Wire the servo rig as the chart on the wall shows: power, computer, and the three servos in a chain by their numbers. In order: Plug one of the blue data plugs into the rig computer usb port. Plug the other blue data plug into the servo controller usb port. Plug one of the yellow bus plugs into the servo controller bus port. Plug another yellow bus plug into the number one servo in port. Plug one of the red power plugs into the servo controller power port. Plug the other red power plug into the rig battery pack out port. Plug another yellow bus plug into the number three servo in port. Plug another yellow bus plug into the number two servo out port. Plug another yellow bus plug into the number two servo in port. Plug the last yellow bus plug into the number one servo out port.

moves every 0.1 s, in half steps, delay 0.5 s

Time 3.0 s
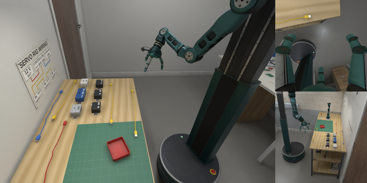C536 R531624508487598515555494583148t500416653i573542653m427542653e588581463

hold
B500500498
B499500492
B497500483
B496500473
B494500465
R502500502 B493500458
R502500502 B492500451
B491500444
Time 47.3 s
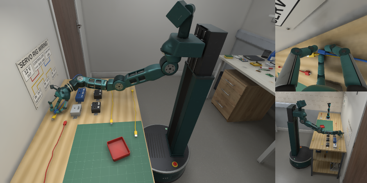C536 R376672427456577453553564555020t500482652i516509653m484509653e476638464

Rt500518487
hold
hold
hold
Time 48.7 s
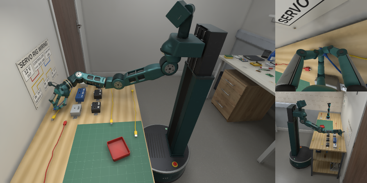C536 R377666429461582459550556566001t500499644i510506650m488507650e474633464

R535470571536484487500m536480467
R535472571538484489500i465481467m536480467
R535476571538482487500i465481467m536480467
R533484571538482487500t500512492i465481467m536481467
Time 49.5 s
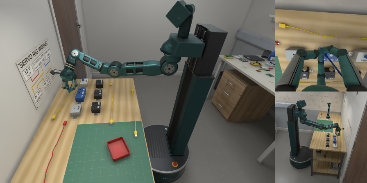C536 R392650459484599503531502595000t500499644i510506650m489507650e469615470

R505534511538478489500i464482467m537481467
R502534500531480492500i464482467m537481467
R501528496525484493500i464482467m537481467
R501522496519488496500i464482466m537481466
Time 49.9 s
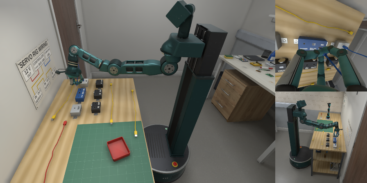C536 R398649474491595530516472595000t500499644i510506650m489507650e469612470

R498510498510494499500i464482466m537481466
Ri464482466m537482466
R500500500i464482466m537482466
Ri464482466m537482466
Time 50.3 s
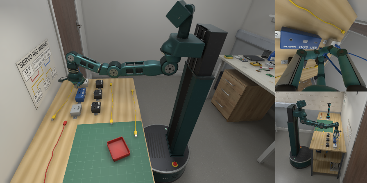C536 R400655478491584553498447585000t500499644i510506650m489507650e469614464

Ri464482466m537482466
Rt500510493i464483466m537482466
Ri464483466m538482466
Ri463483466m538482466
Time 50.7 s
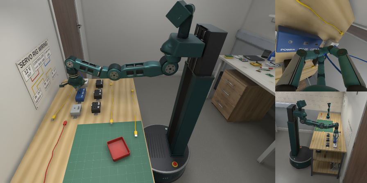C536 R400658478489579560493439579000t500499644i510506650m489507650e469616461

Ri463483466m538482466
Ri463483466m538482466
Ri463483466m538482466
Ri463483466m538482466
R500504500496498497500i463483465m538482465
R500512500493498493500t500509494i463483465m538482465
R502516500493500493500i463483465m538482465
R502516500495500495500i463483465m538482465
R500514498i463483465m538482465
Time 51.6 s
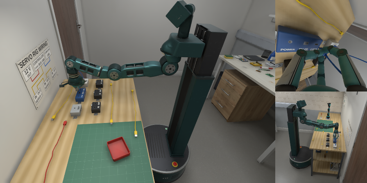C536 R400658478489580560493440579000t500499644i510506650m489507650e469616461

R498510500i463483465m538482465
R500512500i462483465m539482465
R502514500t500508495i462483465m539482465
R502518500500500500500i462483464m539482465
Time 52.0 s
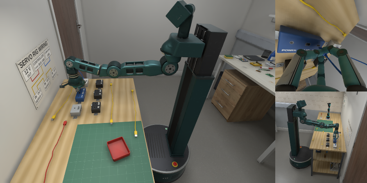C536 R400661478492582556490443582001t500499644i510506650m489507650e468612462

R500524500i462483464m539483464
R500522500i462483464m539483464
Ri462483464m539483464
Ri462483464m539483464
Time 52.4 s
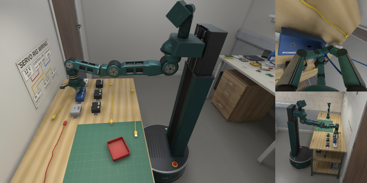C536 R400662478492583556490444582001t500499644i510506650m489507650e468611462

Ri462483463m539483464
Rt500507496i462483464m539483465
R501522504i462483464m539483465
R503526505i462483463m539483465
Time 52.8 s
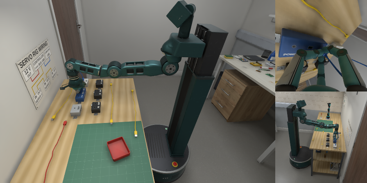C536 R400663477491582556490443582001t500499644i510506650m489507650e468612462

R503532506i462483463m539483465
R503530505i462483464m539483464
R503532505t500514489i466481469m535480468
Rm535480469
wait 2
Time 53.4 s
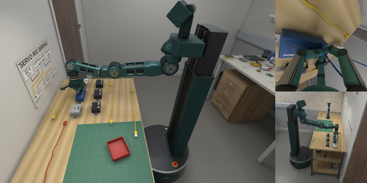C536 R400664478491582556490443582001t500499645i510506650m489507650e469614462

R502516502t500507495i481489487m520489487
R500504502t500500501i499500500m501500500
R498502502t500499500i501500500m499500500
Rt500498500m499500500
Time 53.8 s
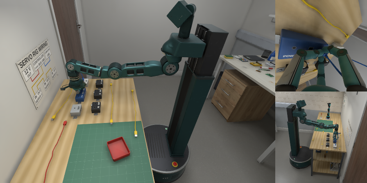C536 R400665478490582556491443582000t500500644i510506650m489507650e469615462

R500500500t500497500i501501500m500500499
R500496500t500497500m499501499
R501492496t500496501i503502500m497502500
R502484486t500487508i504502502m496502502
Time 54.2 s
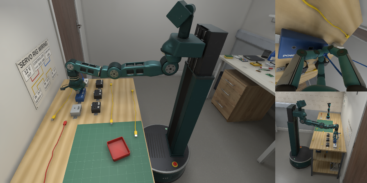C536 R400664478491582556490443582002t500500644i511506650m488507651e469613462

R495474461494498503500t500491506i496498499m504498499
R486464438487494508500t500503499i483490491m517490491
R470468423484488516500t500497502i500500501m500500501
R456484421481484522500t500497502i502501502m498501502
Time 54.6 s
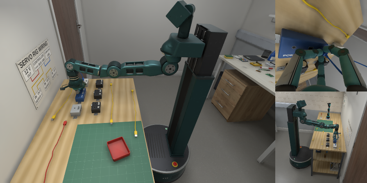C536 R400664478492583556490444582007t500497644i513507651m486508651e468612462

R448500422480482526500t500499501i500500501m499501501
R446512426482482528500t500497502i504502502m498501502
R443522428482484530500m498501502
R444530434482486532500
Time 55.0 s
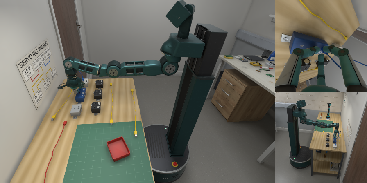C536 R398659470488585551490448585008t500488650i510506649m489507649e468610459

R453532443483488532500
R462530452486490530500
R474526468489492525500
R486518484492494517500
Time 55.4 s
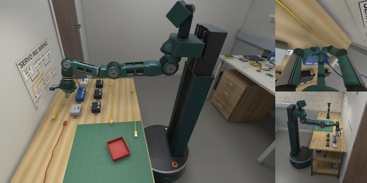C536 R387658453467587537488457589008t500487651i510506650m489507650e469610454

R495510495495498509500
hold
hold
hold
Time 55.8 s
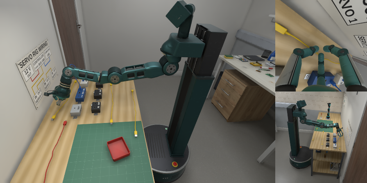C536 R376664440446581524488465593016t500484653i514508652m486508652e471619452

R502518502
R502534502
R500534500
R502520500
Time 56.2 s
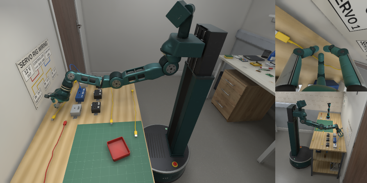C536 R374666437439577519489468594016t500484653i514508652m486508652e472626452

R520508503
R540502505
R550502507
R550502507
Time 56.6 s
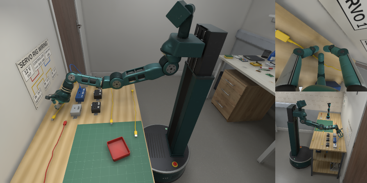C536 R375670438439577519489468594016t500484653i514508652m486508652e473627453

R549502509
R547500508t500499500
R525492506
R502480500
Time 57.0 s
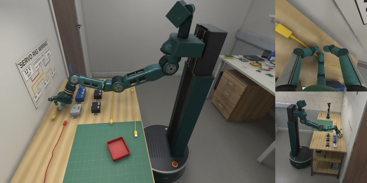C536 R379672438439577519489468594016t500484653i514508652m486508652e476636453

R486468498
R484466496
R488476498
R496490499
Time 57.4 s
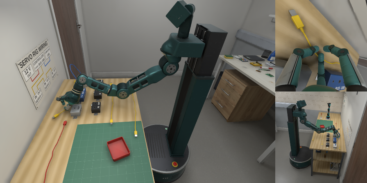C536 R389672440439577519489468594016t500484653i514508652m486508652e483648454

hold
hold
R496494497490500503500t500498500i503501500m497502500
R493486493479504505500t500494500i506503500m494503500
